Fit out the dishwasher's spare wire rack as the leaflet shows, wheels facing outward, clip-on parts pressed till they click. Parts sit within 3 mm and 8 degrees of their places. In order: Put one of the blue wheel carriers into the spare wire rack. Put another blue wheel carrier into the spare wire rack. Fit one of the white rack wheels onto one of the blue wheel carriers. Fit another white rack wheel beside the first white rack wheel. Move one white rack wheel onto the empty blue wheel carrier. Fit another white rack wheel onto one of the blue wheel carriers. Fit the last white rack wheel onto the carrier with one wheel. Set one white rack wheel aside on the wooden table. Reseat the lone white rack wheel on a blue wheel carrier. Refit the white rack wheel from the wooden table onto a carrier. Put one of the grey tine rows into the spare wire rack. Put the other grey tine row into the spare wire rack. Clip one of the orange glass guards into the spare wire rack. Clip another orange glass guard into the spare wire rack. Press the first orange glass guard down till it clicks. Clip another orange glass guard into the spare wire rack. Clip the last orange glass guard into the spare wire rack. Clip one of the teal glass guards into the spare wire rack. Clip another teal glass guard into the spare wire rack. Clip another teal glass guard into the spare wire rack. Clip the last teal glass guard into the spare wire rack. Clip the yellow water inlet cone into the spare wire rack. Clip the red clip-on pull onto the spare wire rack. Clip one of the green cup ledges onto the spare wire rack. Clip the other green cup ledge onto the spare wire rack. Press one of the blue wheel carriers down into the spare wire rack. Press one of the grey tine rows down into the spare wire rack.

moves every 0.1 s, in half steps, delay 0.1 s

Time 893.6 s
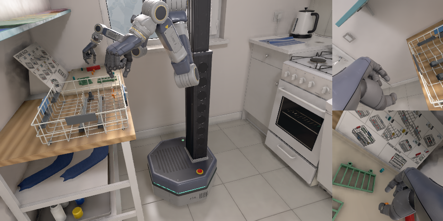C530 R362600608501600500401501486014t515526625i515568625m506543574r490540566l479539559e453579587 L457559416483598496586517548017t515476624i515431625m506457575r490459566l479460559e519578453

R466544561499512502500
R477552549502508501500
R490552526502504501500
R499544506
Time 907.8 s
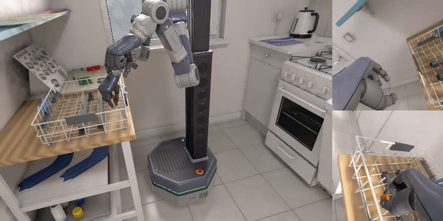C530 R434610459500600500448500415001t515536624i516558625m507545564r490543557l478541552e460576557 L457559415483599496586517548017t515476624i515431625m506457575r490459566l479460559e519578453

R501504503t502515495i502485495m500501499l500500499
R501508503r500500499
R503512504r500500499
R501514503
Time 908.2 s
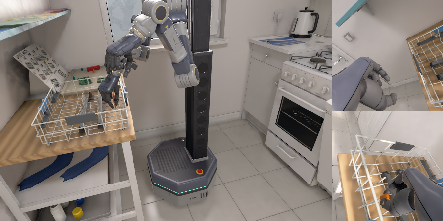C530 R433611459500600500448500415001t515536624i516557625m507545563r490543557l478541551e460576557 L457559415483599496586517548017t515476624i515431625m506457575r490459566l479460559e519578453

R501514503
R501516503
R501520503
hold
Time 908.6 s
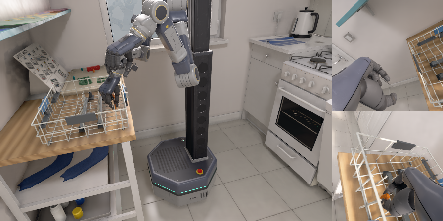C530 R433612459500600499448499415001t516535624i516557625m507545563r490543556l478541551e460577557 L457559416483598496586517548017t515476624i515431625m506457575r490459566l479460559e519578453

hold
hold
hold
R502506505t502514495i502490496
R502500505t501512496i501492497
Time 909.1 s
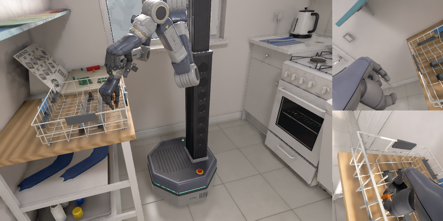C530 R433613459500600499448499415001t516535624i516556625m507545563r490543556l478541551e461577557 L457559416483598496586517548017t515476624i515431625m506457575r490459566l479460559e519578453

R501498503t501511497i501492497
R501494503t500510497i501493497
R501490503t501509497i501493498
R501488503i501494498
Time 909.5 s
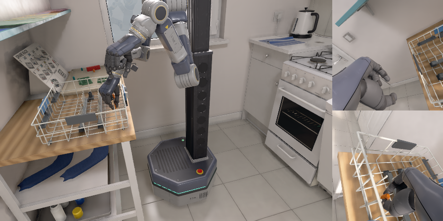C530 R433613459500600500448500415001t516535624i516557625m507545563r490543556l478541551e460577557 L457559415483599496586517548017t515476624i515431625m506457575r490459566l479460559e519578453

hold
Rt500508498
hold
Rm500499501
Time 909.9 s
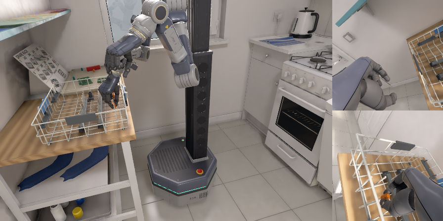C530 R433611459500600500448500415001t516535624i516558625m507545563r490543556l478541551e460577557 L457559415483599496586517548017t515476624i515431625m506457575r490459566l479460559e519578453

Rl501500501
Rr500500501
R501502503t501512496i502489496
R503508504t502517494i503484494
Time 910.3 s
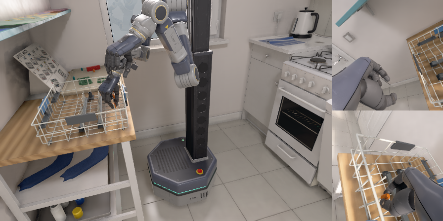C530 R433611459500600500448500415001t516535624i516558625m507544564r490543557l478541552e460577557 L457559415483599496586517548017t515476624i515431625m506457575r490459566l479460559e519578453

R503510504t501509497i501492497
Rt500499500i499500500r500500499
Rt500498500i499502500
Rt500497500i500503500
